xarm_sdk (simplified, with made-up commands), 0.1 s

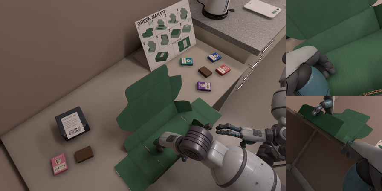R 289 303 705, 49 27 -83, 72 42 56, 119, tips 21 -44 130, 30 160 131, 5 160 131. L 445 606 834, -23 -4 -97, -97 -11 23, 84, tips 22 -5 153, 29 -109 154, 6 -108 155. Base. Camera 352 897 1628, 40 -43 -81, -72 -69 0
right.set_servo_cartesian([288.5, 303.2, 705.4, 145.9, 0.7, 119.6])
right.set_gripper_position(850)
right.move_thumb(21.3, -44.3, 130.1)
right.move_index(29.8, 160.2, 130.5)
right.move_middle(5.5, 160.1, 131.2)
left.set_servo_cartesian([445.0, 606.4, 834.4, 166.4, -0.5, -83.2])
left.set_gripper_position(600)
left.move_thumb(21.7, -4.5, 153.4)
left.move_index(29.4, -109.4, 154.4)
left.move_middle(6.0, -108.5, 154.5)
base.move(0.0, 0.0, 0.0)

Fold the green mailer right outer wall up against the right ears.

right.set_servo_cartesian([290.1, 304.2, 705.0, 146.1, 0.7, 119.6])
right.move_thumb(21.3, -44.2, 130.1)
right.move_index(29.7, 159.6, 131.0)
right.move_middle(5.5, 159.9, 131.7)
left.set_servo_cartesian([438.1, 605.4, 813.1, 161.8, -0.1, -83.5])
left.move_thumb(21.8, -5.7, 153.5)
left.move_index(30.3, -111.4, 155.0)
left.move_middle(6.0, -108.7, 154.6)
base.move(0.1, 0.0, 0.0)
